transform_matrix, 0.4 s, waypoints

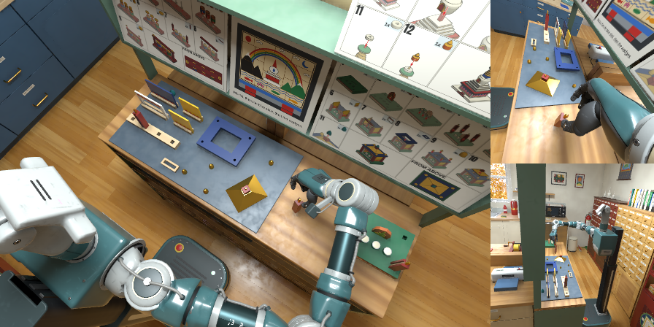R 466 -312 160, -23 12 -97, 48 88 -1, 29, tips 15 16 125, 16 77 126, 7 43 74, -9 40 66, -21 39 59. Base. Camera 183 -367 1027, 30 26 -92, 57 -82 -5
matrix: -0.846 0.483 -0.226 0.466 0.469 0.876 0.118 -0.312 0.255 -0.006 -0.967 0.160; gripper: 0.029; thumb: 0.015 0.016 0.125; index: 0.016 0.077 0.126; middle: 0.007 0.043 0.074; ring: -0.009 0.040 0.066; little: -0.021 0.039 0.059
base: 0.000 0.000 0.000

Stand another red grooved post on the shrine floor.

matrix: -0.874 0.359 -0.327 0.467 0.332 0.933 0.139 -0.321 0.355 0.013 -0.935 0.150
